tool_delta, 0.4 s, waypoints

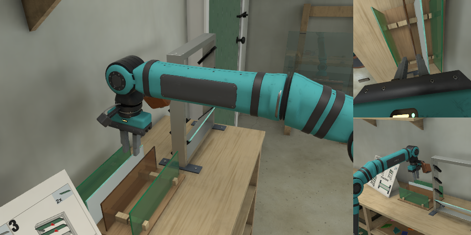R -149 440 686, -8 100 4, -91 -9 41, 24. Camera 638, -2 45 89, 100 4 0

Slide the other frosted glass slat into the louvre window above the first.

R498558553510501500500
